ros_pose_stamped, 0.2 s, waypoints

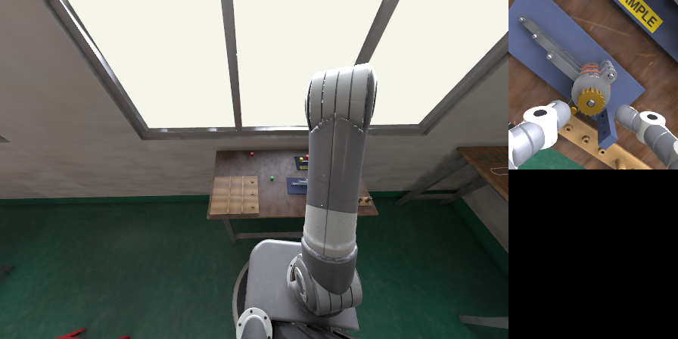R 543 -134 897, 0 0 -100, 69 -72 0, 43, tips 0 -35 176, 30 122 160, 0 32 178, -30 123 159. Base. Camera 13 164 1596, 59 6 -81, 10 -100 0
pose: {position: {x: 0.5435, y: -0.1335, z: 0.8965}, orientation: {x: 0.929, y: 0.371, z: 0.002, w: 0.000}}
gripper: {position: 0.0435}
thumb: {thumb_x: 0.0000, thumb_y: -0.0345, thumb_z: 0.1757}
index: {index_x: 0.0303, index_y: 0.1218, index_z: 0.1596}
middle: {middle_x: 0.0000, middle_y: 0.0322, middle_z: 0.1779}
ring: {ring_x: -0.0303, ring_y: 0.1226, ring_z: 0.1589}
base: {forward: 0.0000, left: 0.0000, turn_left: 0.000}

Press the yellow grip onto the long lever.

pose: {position: {x: 0.5566, y: -0.1557, z: 0.9058}, orientation: {x: 0.927, y: 0.374, z: 0.001, w: -0.001}}
thumb: {thumb_x: 0.0000, thumb_y: -0.0340, thumb_z: 0.1756}
index: {index_x: 0.0303, index_y: 0.1248, index_z: 0.1566}
middle: {middle_x: 0.0000, middle_y: 0.0325, middle_z: 0.1778}
ring: {ring_x: -0.0303, ring_y: 0.1248, ring_z: 0.1568}
base: {forward: 0.0007, left: 0.0000, turn_left: -0.001}
